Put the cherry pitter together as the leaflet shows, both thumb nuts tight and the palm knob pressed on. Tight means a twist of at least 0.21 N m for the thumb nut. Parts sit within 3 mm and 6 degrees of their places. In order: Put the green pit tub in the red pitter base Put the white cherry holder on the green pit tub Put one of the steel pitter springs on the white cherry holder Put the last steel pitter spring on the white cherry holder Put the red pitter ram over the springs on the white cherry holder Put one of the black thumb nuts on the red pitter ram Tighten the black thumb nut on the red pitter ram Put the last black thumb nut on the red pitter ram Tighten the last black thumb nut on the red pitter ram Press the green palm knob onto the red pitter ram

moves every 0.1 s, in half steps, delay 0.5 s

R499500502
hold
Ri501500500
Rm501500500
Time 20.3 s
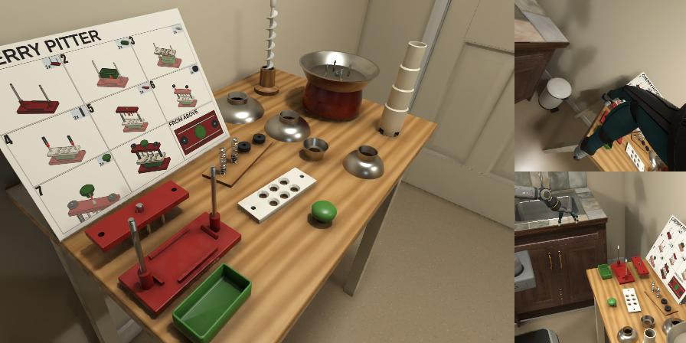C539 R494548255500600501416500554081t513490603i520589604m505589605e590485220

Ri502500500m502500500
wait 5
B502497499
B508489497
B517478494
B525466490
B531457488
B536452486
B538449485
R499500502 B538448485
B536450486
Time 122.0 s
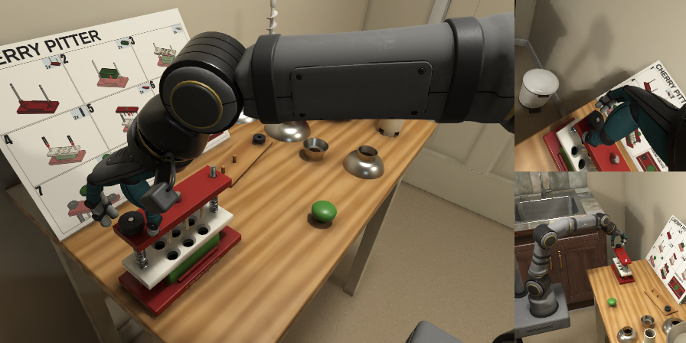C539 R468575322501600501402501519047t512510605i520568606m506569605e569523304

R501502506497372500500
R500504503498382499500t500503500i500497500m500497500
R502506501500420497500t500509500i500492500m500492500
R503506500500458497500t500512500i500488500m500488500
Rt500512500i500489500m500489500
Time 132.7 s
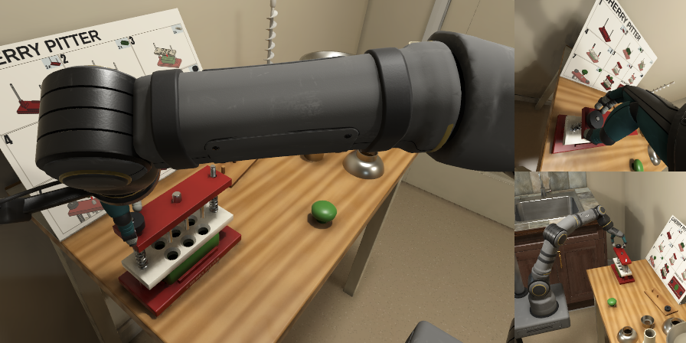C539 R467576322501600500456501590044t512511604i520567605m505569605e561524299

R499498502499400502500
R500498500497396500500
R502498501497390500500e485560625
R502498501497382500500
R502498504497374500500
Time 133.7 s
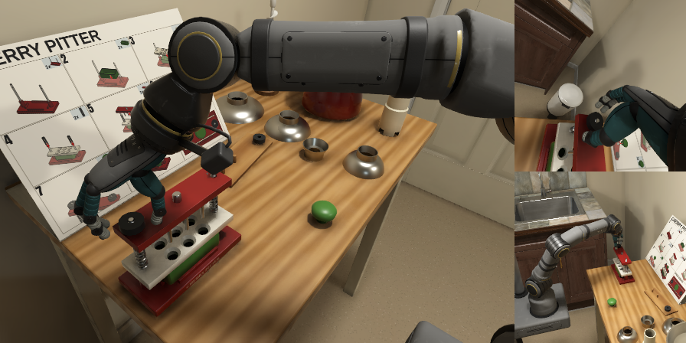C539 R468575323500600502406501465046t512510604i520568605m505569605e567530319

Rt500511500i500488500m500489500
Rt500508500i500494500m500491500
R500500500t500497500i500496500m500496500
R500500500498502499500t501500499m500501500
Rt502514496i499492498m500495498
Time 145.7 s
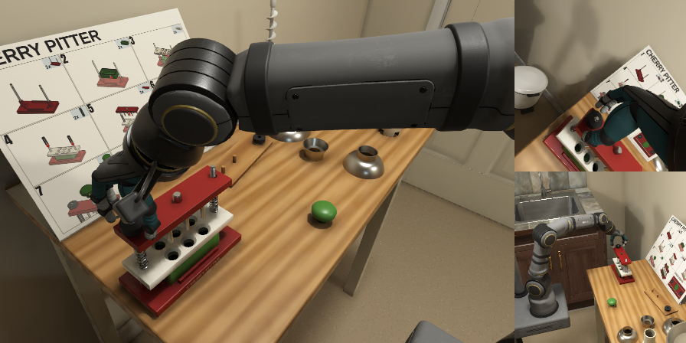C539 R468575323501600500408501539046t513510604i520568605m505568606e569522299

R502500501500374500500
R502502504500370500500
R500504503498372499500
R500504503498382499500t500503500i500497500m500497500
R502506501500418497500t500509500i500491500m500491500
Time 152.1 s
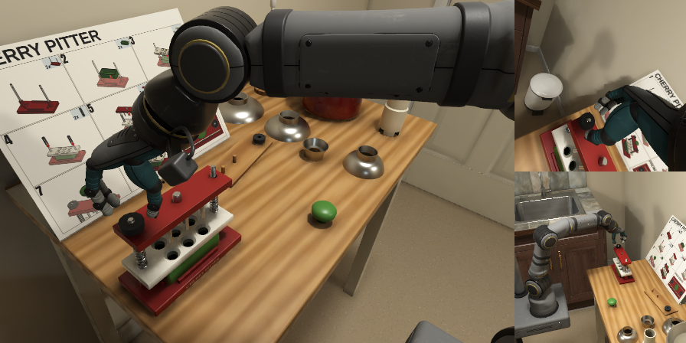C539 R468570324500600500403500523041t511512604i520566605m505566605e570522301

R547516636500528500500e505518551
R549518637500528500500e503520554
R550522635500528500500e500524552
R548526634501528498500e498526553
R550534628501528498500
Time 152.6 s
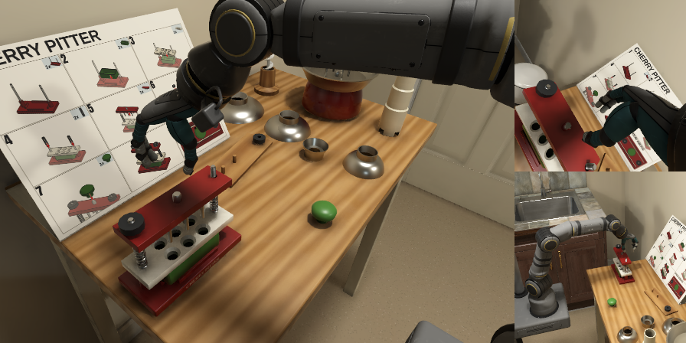C539 R477570350499600500408499540046t512510604i520569606m506569605e571523307

R554544623501528498500
R558556617502528501500
R563564610502528501500
R566566610503528500500
R565564611501528498500
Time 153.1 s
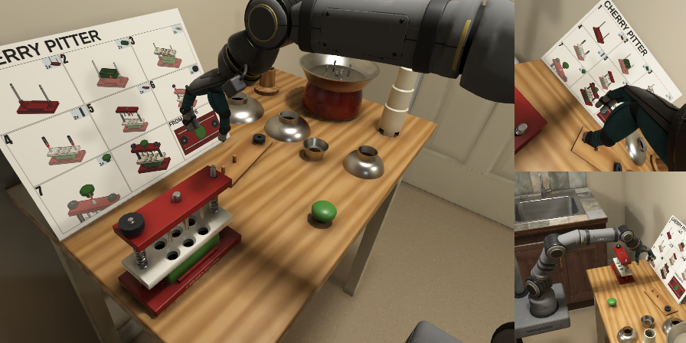C539 R487575378500600500418500558046t512510604i520569606m506568605e571529318

R560558611501528498500
R555554604500526500500
R545544587500522500500
R535534565500516500500
R521520540501510498500
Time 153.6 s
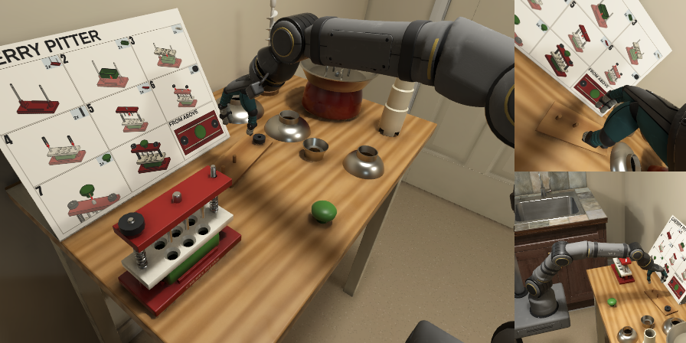C539 R498587400500600500430500572046t512510604i520569606m506568605e571533326

R511510518503506500500
hold
R502500501
hold
hold
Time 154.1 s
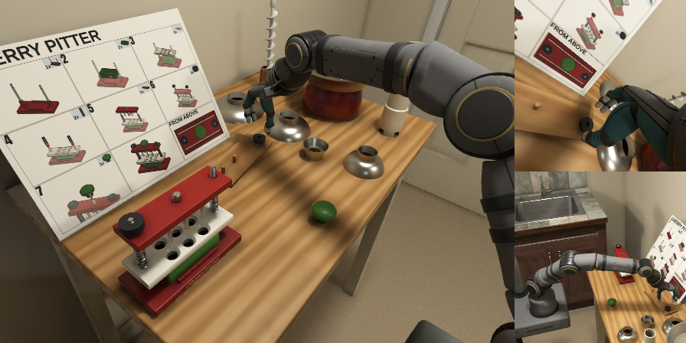C539 R508597419500600499443501582046t512510604i520569606m506568605e569544336

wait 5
R498500499
hold
hold
hold
R497516500
R496532502
R495546504
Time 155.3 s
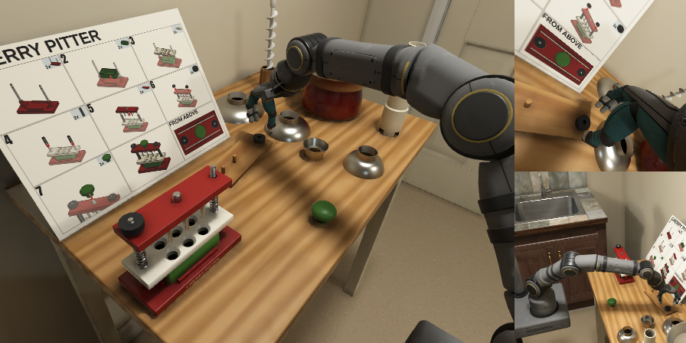C539 R509597420500600500444500583046t512510604i520569606m506568605e569544336

R495546504
R496538502
R500528500t501504501i500497500m500497500
Rt501509501i500492500m500491500
Rt500512500i500488500m500488500
Rt500506500i500493500m500494500
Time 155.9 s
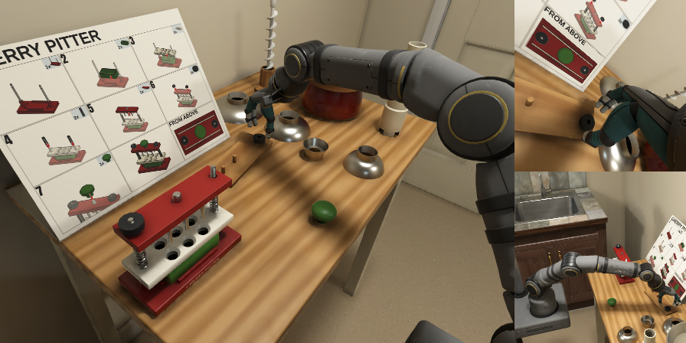C539 R508602420500600500444500583046t512510604i520569606m506568605e569545337

Rt500508498i499495499m500496499
Rt502518495i498491498m499491497
Rt502521493i498490497m499489496
Rt501515496i499492498m500491497
Rt501518495i499491498m500491497
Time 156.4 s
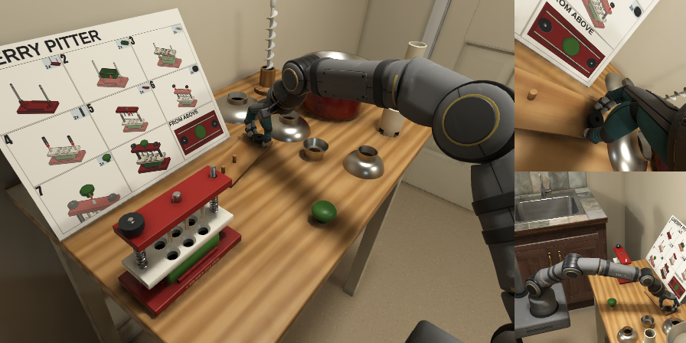C539 R508607420500600500444500583033t513517605i521562606m506561606e569546338

Ri499490497
Rt501520493i499489497m500489496
R500488500t501521493m500488496
R498468499500498500500
R497446490500488500500
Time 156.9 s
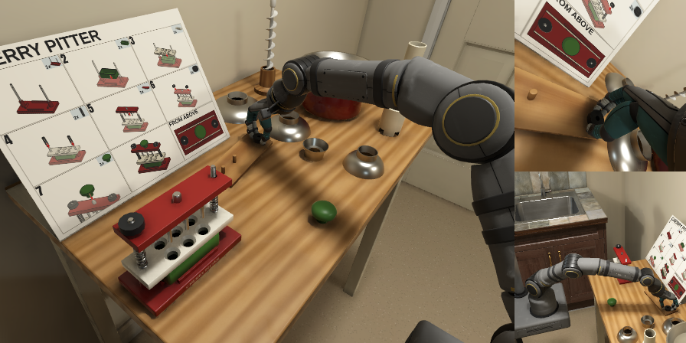C539 R508607420500600500444500583023t513523604i520557605m505558605e569546338

R495432479500476500500t502520493m500489496
R496430468499462502500t502518494i498491497m500490496e532488496
R494432461499456502500t502517495i498491498m499491497e536492499
R495438456499452502500
R493442455500450500500t503519494m499490496
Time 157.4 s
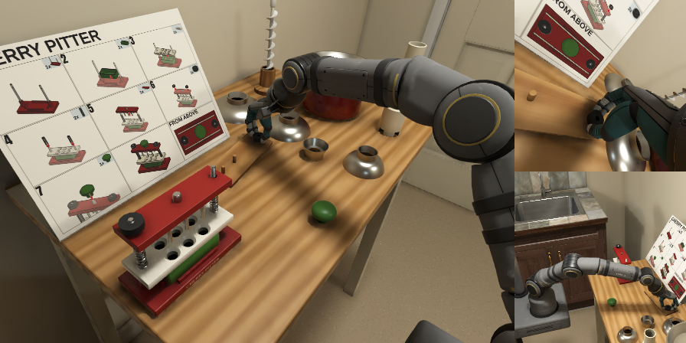C539 R508605420500600500444500583022t512523604i520557605m505557605e569546337

R494446454500450500500i499490497
R494450451498448499500
R492456450498450499500t502518494m500491497
R493460448498450499500
R490464446499450502500
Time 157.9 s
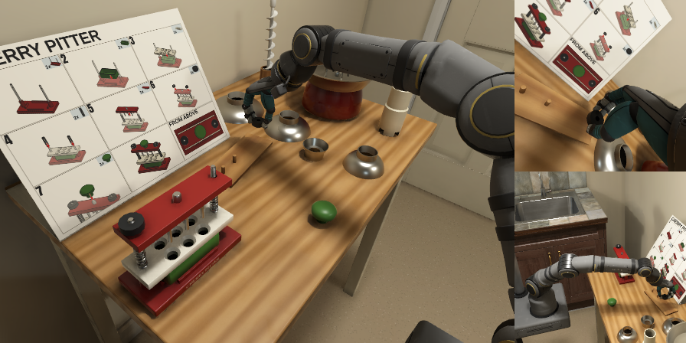C539 R507591413500600500423500564022t512522604i520557605m505557605e575543336

R491468441499450502500
R490474439499450502500
R487478436500450500500
R485478435498450499500
R485478435498450499500
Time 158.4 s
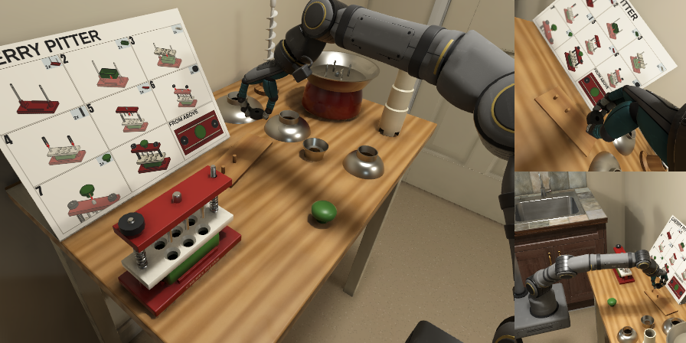C539 R506582404500600501407500536022t513522604i520557605m505557605e577543336

R485476435498450499500
R485474435500450500500
R483474435500450500500
R483472435499450502500
R482474437497450500500
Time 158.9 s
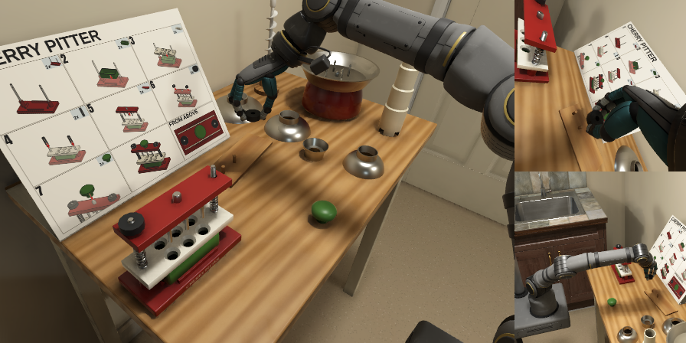C539 R503576390500600501400500497022t513522604i520557605m505556605e578542336

R482474437498450499500
R480478436498450499500
R478482435500450500500
R475486435500450500500t501518495
R474492434500450500500
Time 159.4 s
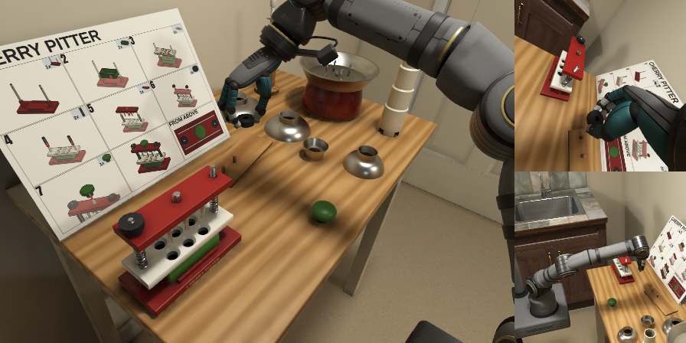C539 R500571378500600501406500465022t513523604i520557605m505556605e576542336

R473496436500452500500
R474500441500454500500
R478502449500462500500t501514496i499493498m501494498
R481502461498470499500t501511497i499494499m501495499
R487502473498482499500
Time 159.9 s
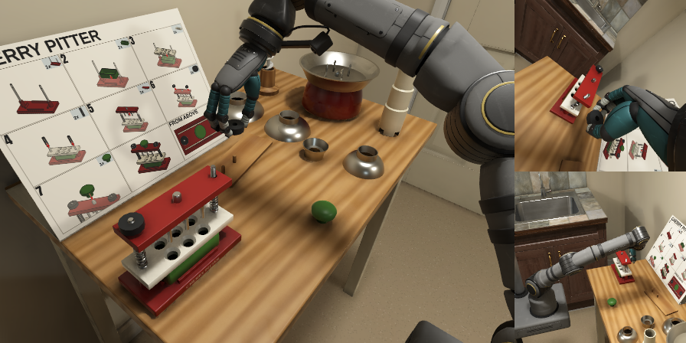C539 R496566365499600500425500434022t513523604i520557605m505556605e569544336

Rm500495498
hold
hold
hold
hold
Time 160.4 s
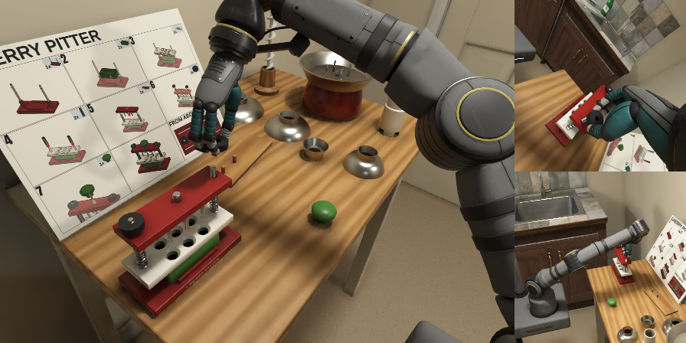C539 R491566353500600500451500413022t512522604i520557605m506557605e560546334

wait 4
R500502500
R500506500
R499512502
R499514502
R497514500t502512497i499493498m500494498
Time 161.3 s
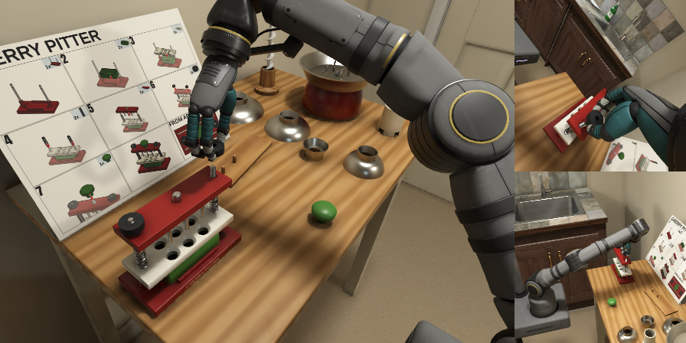C539 R490566352500600500453500412022t512522604i520557605m506557605e559546334

R500514500
R500514500
R500514500
R500512500e507506508
R500512500
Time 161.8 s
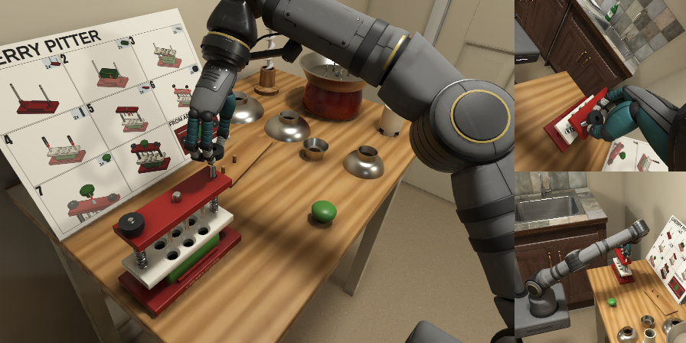C539 R490569352500600500452500412022t512522604i520557605m506557605e560546335

R499512502
R499512502
R499512502
R500512500
R502512501
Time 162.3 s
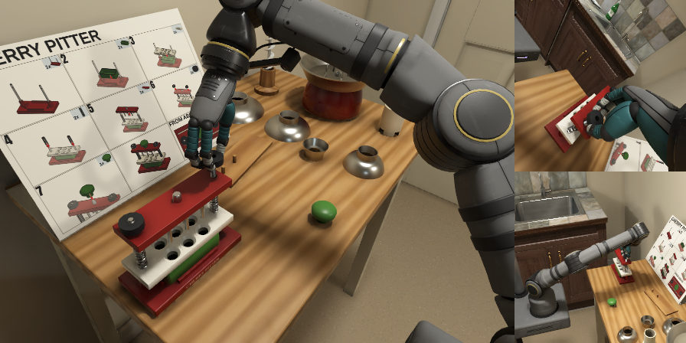C539 R490571351500600500452500412022t512522604i520557605m506557605e561546335

R502510501
hold
hold
Rt503514496i498492498m499493498
Rt503516495i498491497m499492497
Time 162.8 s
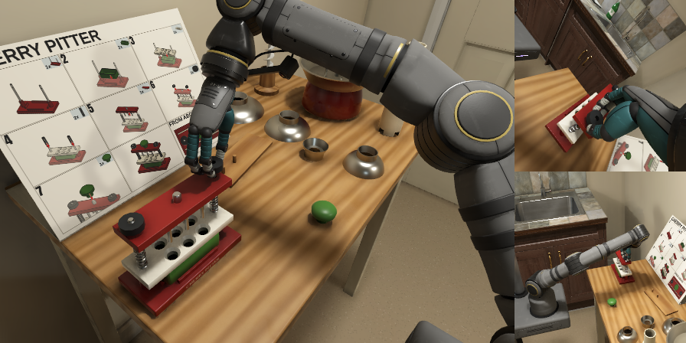C539 R490574352500600500452500412022t512522604i520557605m506557605e563547336

Rt503518494i498490497m499491497
R500500500500504500500t503519494i498489497m500490497
R500500500500534500500t503520493i498488496m500490496
R500498500502572501500t503521493
R501498498503608500500t503520493
R501498498500626500500i499489497m500491497
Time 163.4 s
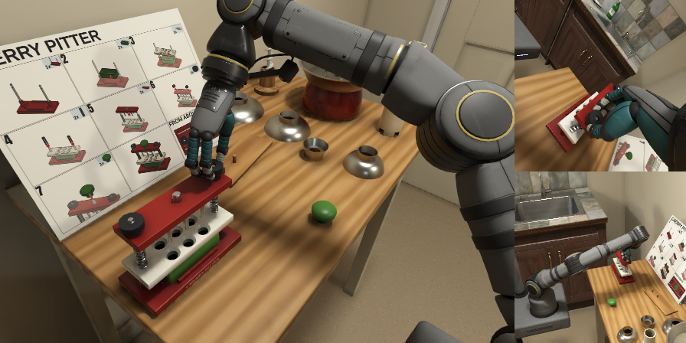C539 R490575352500600500453499412022t512523604i520557605m505557605e563547337

R501498498500630500500
R501498498499626502500e539414372
R498498499500616500500t503518494i499490497m500492497
R498498499500608500500t503517495
R498498499500598500500t503516495
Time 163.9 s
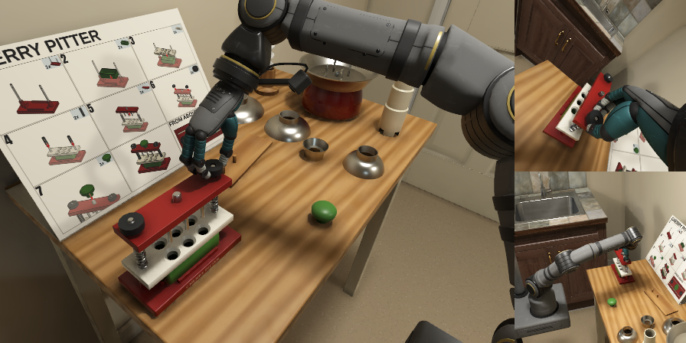C539 R490575351500600501416501446021t513522604i519557605m505556605e577536330

R498498499502590501500i498491498m500493498
R497498500502584501500t504516496
R497498500502582501500
R498500499500582500500t504515496i499492498
R500500497500584500500t503515496m500494498
